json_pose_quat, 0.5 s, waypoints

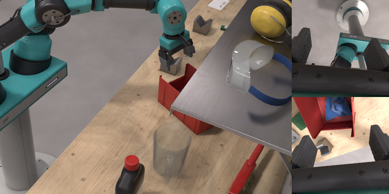R 707 151 1139, 18 10 -98, -35 -92 -16, 94. L 463 295 1245, 0 0 -100, 0 -100 0, 94. Camera 1182 -1030 2061, -33 68 -66, 86 50 8
{"right": {"position": [0.707, 0.151, 1.139], "rotation": [0.065, -0.978, 0.184, -0.080], "gripper": 0.094}, "left": {"position": [0.463, 0.295, 1.245], "rotation": [0.000, 1.000, 0.000, 0.000], "gripper": 0.094}}

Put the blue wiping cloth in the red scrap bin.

{"done": true}
